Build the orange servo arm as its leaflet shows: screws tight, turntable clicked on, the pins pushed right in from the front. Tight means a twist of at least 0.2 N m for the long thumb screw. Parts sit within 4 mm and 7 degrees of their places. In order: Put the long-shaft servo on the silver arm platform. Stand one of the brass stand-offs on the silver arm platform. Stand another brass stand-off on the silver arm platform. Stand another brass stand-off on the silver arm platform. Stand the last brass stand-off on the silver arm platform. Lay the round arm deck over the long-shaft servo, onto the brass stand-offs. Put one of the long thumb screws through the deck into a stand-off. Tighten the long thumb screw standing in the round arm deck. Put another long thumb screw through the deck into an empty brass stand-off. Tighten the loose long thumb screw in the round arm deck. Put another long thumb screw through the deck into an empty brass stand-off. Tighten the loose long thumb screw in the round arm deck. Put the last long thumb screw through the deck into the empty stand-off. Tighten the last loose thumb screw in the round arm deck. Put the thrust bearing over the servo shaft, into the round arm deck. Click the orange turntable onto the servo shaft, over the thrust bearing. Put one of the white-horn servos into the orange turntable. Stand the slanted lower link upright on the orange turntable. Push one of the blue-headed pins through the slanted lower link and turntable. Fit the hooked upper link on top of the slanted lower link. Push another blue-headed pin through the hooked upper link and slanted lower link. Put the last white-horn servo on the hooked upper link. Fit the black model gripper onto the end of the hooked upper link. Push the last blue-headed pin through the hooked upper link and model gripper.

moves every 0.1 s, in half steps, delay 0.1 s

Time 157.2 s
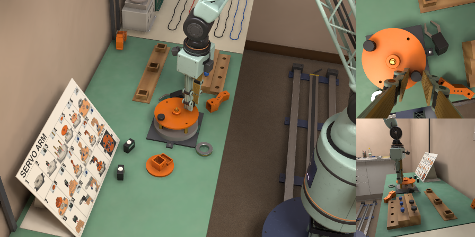C545 R522809583499600501538500593034e576621564

R500500500503420499500
R500500500501420498500
R500500500501422498500
R500500500501420498500
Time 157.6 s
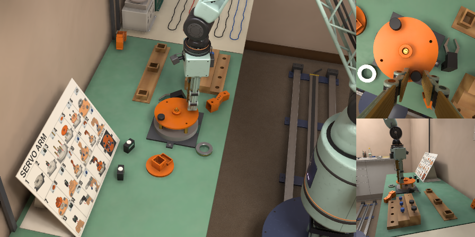C545 R522810583499600501478498597034e576621564

R500500500500420500500
R500500500500420500500
R500500500501420498500
R500500500501420498500
